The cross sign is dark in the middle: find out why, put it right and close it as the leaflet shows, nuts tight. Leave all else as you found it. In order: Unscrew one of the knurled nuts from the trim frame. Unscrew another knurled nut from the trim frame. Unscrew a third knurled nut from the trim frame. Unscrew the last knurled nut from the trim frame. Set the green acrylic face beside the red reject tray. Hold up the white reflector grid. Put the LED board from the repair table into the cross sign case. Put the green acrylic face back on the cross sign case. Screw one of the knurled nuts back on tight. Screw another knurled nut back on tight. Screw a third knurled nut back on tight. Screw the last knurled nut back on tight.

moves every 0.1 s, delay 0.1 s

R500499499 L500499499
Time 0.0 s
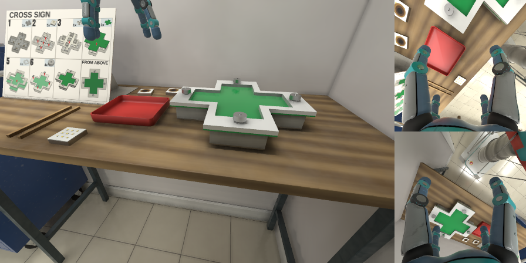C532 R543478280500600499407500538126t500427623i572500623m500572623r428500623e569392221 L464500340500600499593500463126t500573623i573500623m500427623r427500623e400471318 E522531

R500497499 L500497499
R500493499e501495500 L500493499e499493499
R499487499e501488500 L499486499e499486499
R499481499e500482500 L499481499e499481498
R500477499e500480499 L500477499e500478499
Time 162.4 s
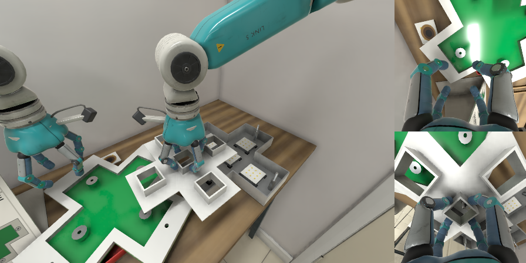C539 R483569312500600500572500569040t500473622i527500622m500527622r474500622e545484331 L419569300500600500599500486061t500538623i537500623m500463623r463500623e391488238 E468538

Ri476495489m504481492r519495492
Ri476495489m504481492r519495492
Ri476495489m504481492r519495492
Ri476495489m504481492r519495492
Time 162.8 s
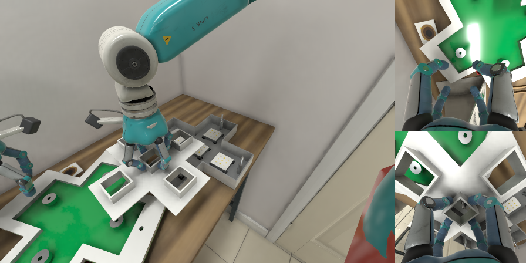C539 R474569310500600500564500576040t500473622i527500622m500527622r474500622e534483336 L411569291500600500600500497061t500538623i537500623m500463623r463500623e391488226 E462539

Ri476495489m504481492r519495492
Ri476495489m504481492r519495492
R501498500i476495489m504481492r519495492
R506498506i476495489m504481492r519495492
R514498515500499500500i476495489m504481492r519495492
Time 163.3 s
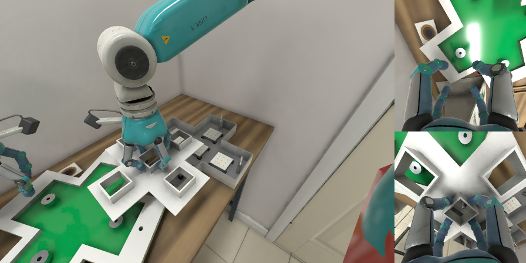C539 R474569310500600500564500577040t500473622i527500622m500527622r474500622e535483336 L411569291500600500600500497061t500538623i537500623m500463623r463500623e391488226 E462539

R522499524500498500500i476495489m504481492r519495492
R527499531500498500500i476495489m504481492r519495492
R531498536500498500500i476495489m504481492r519495492
R532498538500498500500i476495489m504481492r519495492
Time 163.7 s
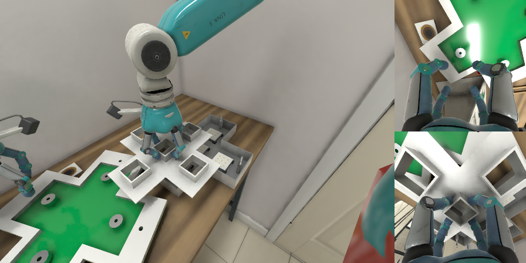C539 R484569322500600500562500578040t500473622i527500622m500527622r474500622e547480340 L411569291500600500600500497061t500538623i537500623m500463623r463500623e391488226 E462539

R533499539501498500500i476495489m504481492r519495492
R532500538501498500500i476495489m504481492r519495492
R524510527500498500500i476495489m504481492r519495492
R512522513i476495489m504481492r519495492
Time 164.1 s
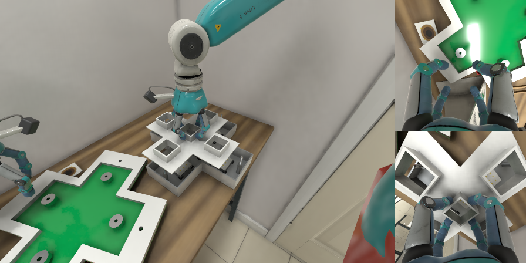C539 R497569338500600500560500580040t500473622i527500622m500527622r474500622e559478341 L411569291500600500600500497061t500538623i537500623m500463623r463500623e391488226 E462539

R505525504i476495489m504481492r519495492
R501521501i476495489m504481492r519495492
R500512499i476495489m504481492r519495492
Ri476495489m504481492r519495492
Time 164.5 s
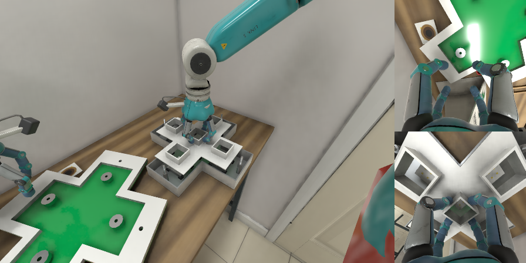C539 R499580340500600500560500580040t500473622i527500622m500527622r474500622e558484340 L411569291500600500600500497061t500538623i537500623m500463623r463500623e391488226 E462539

Ri476495489m504481492r519495492
R501498500i476495489m504481492r519495492
Ri476495489m504481492r519495492
Ri476495489m504481492r519495492
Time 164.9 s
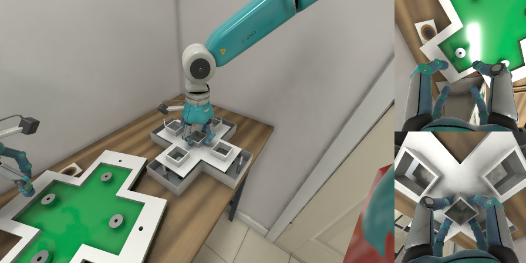C539 R499580340500600500560500580040t500473622i527500622m500527622r474500622e558484340 L411569291500600500600500497061t500538623i537500623m500463623r463500623e391488226 E462539

Ri476495489m504481493r519495492
Ri476495489m504481493r519495492
Ri476495489m504481492r519495492
R501499499i476495489m504481492r519495492
R503499498i476495489m504481492r519495492
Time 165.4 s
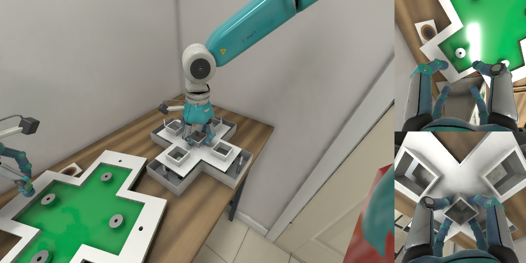C539 R499580340500600500560500580041t500473622i527500622m500527622r474500622e558484340 L411569291500600500600500497061t500538623i537500623m500463623r463500623e391488226 E462539

R503500498i476495489m504481492r519495492
R502501499i476495489m504481492r519495492
R500502499i476495489m504481492r519495492
R500502499i476495489m504481492r519495492
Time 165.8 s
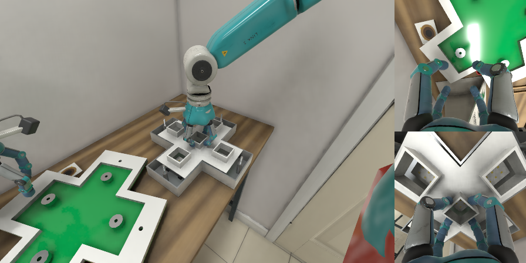C539 R500581340500600500560500580041t500473622i527500622m500527622r474500622e558485340 L411569291500600500600500497061t500538623i537500623m500463623r463500623e391488226 E462539

R500503499i476495489m504481492r519495492
R501504499i476495489m504481492r519495492
R501504499i476495489m504481492r519495492
R500504499i476495489m504481492r519495492
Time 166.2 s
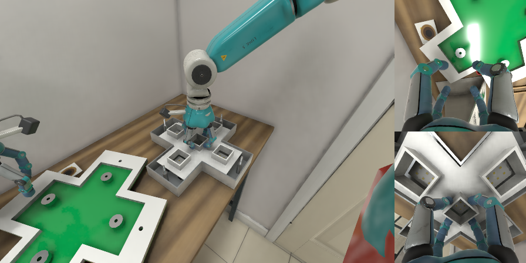C539 R500584340500600500560500580041t500473622i527500622m500527622r474500622e558486339 L411569291500600500600500497061t500538623i537500623m500463623r463500623e391488226 E462539

R500504499i476495489m504481492r519495492e494500500
R501504499i476495489m504481492r519495492e495501500
R501504500i476495489m504481492r519495492
R501504499i476495489m504481492r519495492
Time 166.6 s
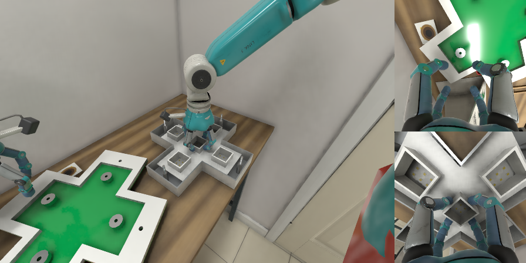C539 R500586340500600500560500580041t500473622i527500622m500527622r474500622e557487339 L411569291500600500600500497061t500538623i537500623m500463623r463500623e391487226 E462539

Ri476495489m504481492r519495492
Ri476495489m504481492r519495492
Ri476495489m504481492r519495492
Ri476495489m504481492r519495492
Ri476495489m504481492r519495492 E501500
Ri476495489m504481492r519495492 E514503
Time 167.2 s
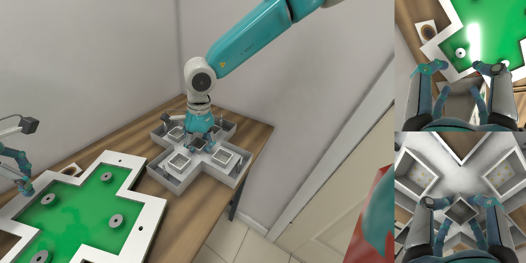C539 R500587340500600500560500580040t500473622i527500622m500527622r474500622e556488339 L411568291500600500600500497061t500538623i537500623m500463623r463500623e391487226 E462539

Ri476495489m504481492r519495492 E541509
R500499500i476495489m504481492r519495492 E575517
Ri476495489m504481492r519495492 E605524
Ri476495488m504481492r519495492 E621528
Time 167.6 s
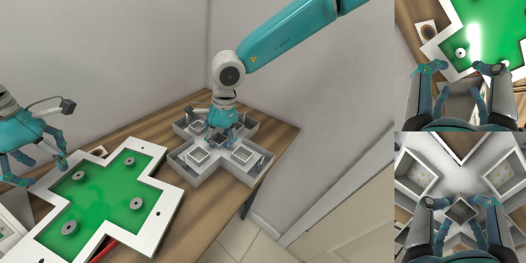C543 R528586336500600500578500563040t500473622i527500622m500527622r474500622e582486321 L430567311500600500596500472061t500538623i537500623m500463623r463500623e394486254 E476543

Ri476495488m504481492r519495492 E620528
Ri476495488m504481492r519495492 E601524
Ri476495489m504481492r519495492 E568516
Ri477495489m504481492r519495492
